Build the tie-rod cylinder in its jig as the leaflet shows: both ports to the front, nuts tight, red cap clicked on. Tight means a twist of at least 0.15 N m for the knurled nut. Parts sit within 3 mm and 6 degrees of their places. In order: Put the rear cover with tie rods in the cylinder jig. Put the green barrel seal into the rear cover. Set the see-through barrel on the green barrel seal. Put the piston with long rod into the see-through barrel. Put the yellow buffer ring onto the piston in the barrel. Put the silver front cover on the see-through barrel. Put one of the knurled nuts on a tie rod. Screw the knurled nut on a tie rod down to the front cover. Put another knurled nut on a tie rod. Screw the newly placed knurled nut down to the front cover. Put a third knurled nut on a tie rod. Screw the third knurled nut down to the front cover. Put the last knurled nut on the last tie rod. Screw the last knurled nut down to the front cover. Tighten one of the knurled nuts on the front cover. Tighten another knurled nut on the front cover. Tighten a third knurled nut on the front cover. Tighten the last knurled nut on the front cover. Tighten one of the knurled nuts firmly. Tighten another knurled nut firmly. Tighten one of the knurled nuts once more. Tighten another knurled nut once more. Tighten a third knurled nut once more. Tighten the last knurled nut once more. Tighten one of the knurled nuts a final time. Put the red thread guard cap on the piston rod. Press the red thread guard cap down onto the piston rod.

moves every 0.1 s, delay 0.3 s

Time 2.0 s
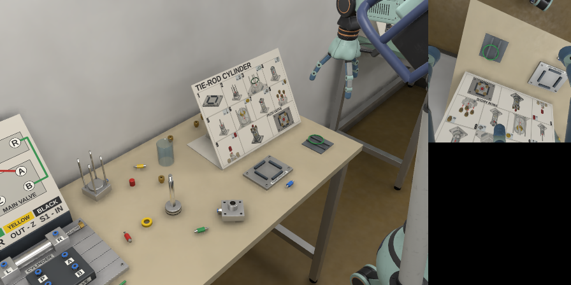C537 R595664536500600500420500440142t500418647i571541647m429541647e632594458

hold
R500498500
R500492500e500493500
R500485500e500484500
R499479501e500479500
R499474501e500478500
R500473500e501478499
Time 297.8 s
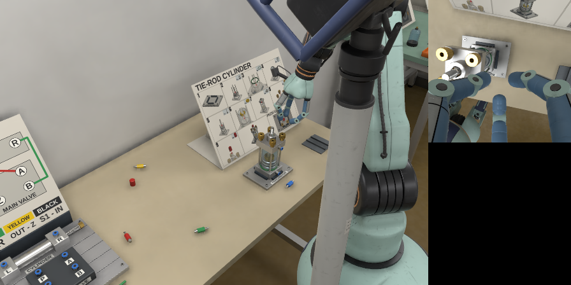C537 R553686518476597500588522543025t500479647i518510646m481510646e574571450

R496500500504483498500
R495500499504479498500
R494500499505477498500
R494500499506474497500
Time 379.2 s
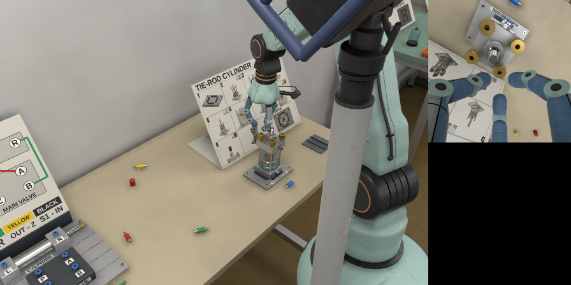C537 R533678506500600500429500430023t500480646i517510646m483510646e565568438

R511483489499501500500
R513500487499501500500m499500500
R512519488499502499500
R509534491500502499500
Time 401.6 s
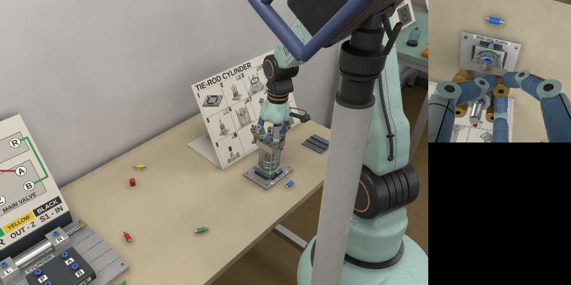C537 R541694497500600500409500458012t500488646i514504645m488509645e565569442

hold
hold
R499500500500504500500
R499500500500508500500
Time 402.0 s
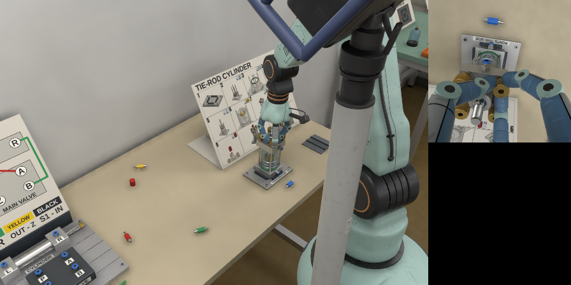C537 R541694497500600500408500461012t500488646i514504645m488509645e565569442

R499501500500509500500t501521487i468493479m520483485
R499501500500509500500
R499500500500506500500
hold
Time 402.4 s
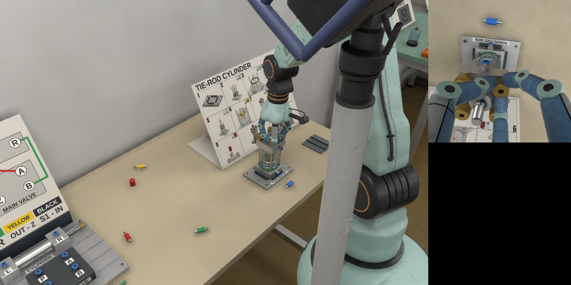C537 R541694497500600500406500467012t500488646i514504645m487509645e565569442

Rt501521487i468493479m520482485
hold
Rt501516491i476491484m516487489
R499501500t500506497i491498496m506495497
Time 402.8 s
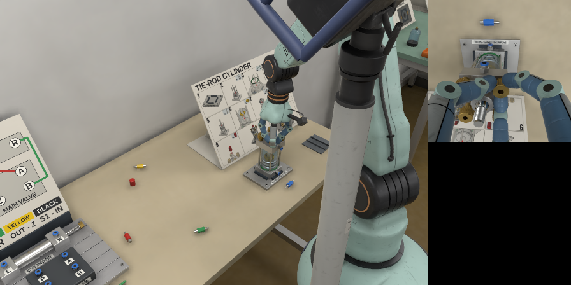C537 R541694497500600500404500473012t500488645i514504645m487509645e565569441

Rt500499500i501500500m500501500
Rt500497500i502502500m497502500
Rt500496500i503503500m495503500
Rt500493500i504505500m493503501
Rt500493500i504506500m491504501
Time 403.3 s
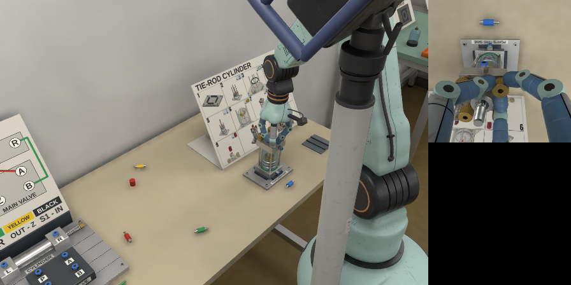C537 R541694497500600500404500474017t500484646i516505646m486510645e565569441

Ri502504501m490504502
R499501501500498500500m490504502
R499500501500489500500t500500501m490504503
R500498501500478500500
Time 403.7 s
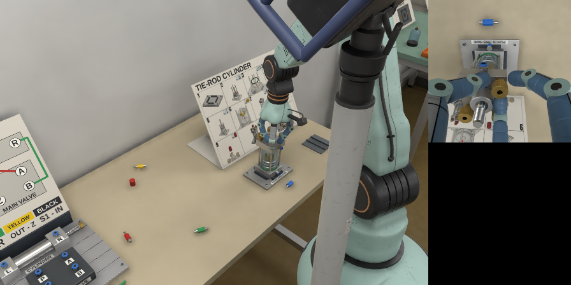C537 R541694497500600500404500473028t500477646i520511646m482511645e565569441

R500499501500473500500m493504502
R499500500500474499500t500506500i495497500m502499501
R499501500499483499500t500512500i489494500m510495500
hold
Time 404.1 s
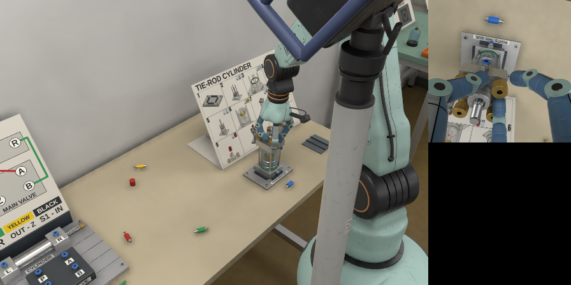C537 R541693497499600500414500449031t500477647i520511647m477513647e565569441

Rt500503500i495497500m512494499
R500500500t500504497i495497496m503498497
Rt500510494i488492492m508495494
Rt500512494i487491491m509495493
